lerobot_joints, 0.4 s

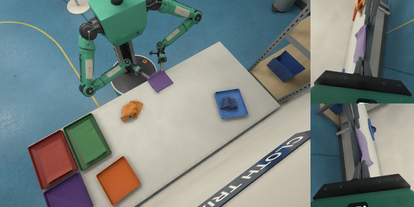R joints 40 35 -105 128 -47 -73 8, 395 -3 791, 85 47 -24, 28 0 96, 3. L joints 34 58 -100 133 -57 -56 18, 396 132 789, 84 -47 -25, -28 0 -96, 4. Torso joints 595. Base. Camera 1021 -304 2015, -31 18 -94, 53 85 -1
{"right_j1.pos": 39.5, "right_j2.pos": 34.6, "right_j3.pos": -105.4, "right_j4.pos": 127.5, "right_j5.pos": -47.0, "right_j6.pos": -72.5, "right_j7.pos": 8.5, "right_grip.pos": 2, "left_j1.pos": 34.1, "left_j2.pos": 58.1, "left_j3.pos": -99.8, "left_j4.pos": 132.6, "left_j5.pos": -56.9, "left_j6.pos": -55.9, "left_j7.pos": 18.4, "left_grip.pos": 4, "t1.pos": 595.3, "forward.pos": 0.0, "left.pos": 0.0, "turn_left.pos": 0.0}

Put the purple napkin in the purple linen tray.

{"right_j1.pos": 41.2, "right_j2.pos": 35.0, "right_j3.pos": -103.7, "right_j4.pos": 129.3, "right_j5.pos": -40.5, "right_j6.pos": -72.0, "right_j7.pos": 7.3, "right_grip.pos": 0, "left_j1.pos": 36.5, "left_j2.pos": 58.9, "left_j3.pos": -99.1, "left_j4.pos": 134.5, "left_j5.pos": -49.5, "left_j6.pos": -54.8, "left_j7.pos": 15.7, "left_grip.pos": 3, "t1.pos": 595.4, "forward.pos": 0.0, "left.pos": 0.1, "turn_left.pos": 0.0}
